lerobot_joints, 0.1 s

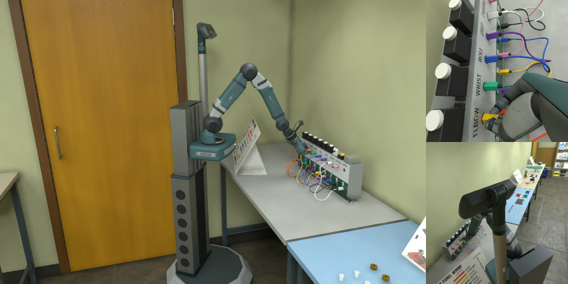R joints -25 30 123 -10 121, 555 259 154, 43 78 -46, 32 -61 -73, 0, tips 14 36 123, 16 56 125, 6 46 62. Torso joints 716. Base. Camera 742 -1708 812, -36 89 -30, 93 36 -3
{"j1.pos": -25.5, "j2.pos": 30.1, "j3.pos": 123.1, "j4.pos": -9.8, "j5.pos": 120.7, "grip.pos": 0, "thumb_x.pos": 13.9, "thumb_y.pos": 35.6, "thumb_z.pos": 122.7, "index_x.pos": 16.2, "index_y.pos": 55.7, "index_z.pos": 124.8, "middle_x.pos": 6.3, "middle_y.pos": 45.7, "middle_z.pos": 62.4, "t1.pos": 715.7, "forward.pos": 0.0, "left.pos": 0.0, "turn_left.pos": 0.0}

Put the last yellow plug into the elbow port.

{"j1.pos": -25.5, "j2.pos": 30.6, "j3.pos": 122.6, "j4.pos": -10.0, "j5.pos": 120.7, "grip.pos": 0, "thumb_x.pos": 13.8, "thumb_y.pos": 33.5, "thumb_z.pos": 122.8, "index_x.pos": 16.2, "index_y.pos": 57.7, "index_z.pos": 124.8, "middle_x.pos": 6.3, "middle_y.pos": 45.6, "middle_z.pos": 62.4, "t1.pos": 715.7, "forward.pos": -0.1, "left.pos": 0.0, "turn_left.pos": 0.0}
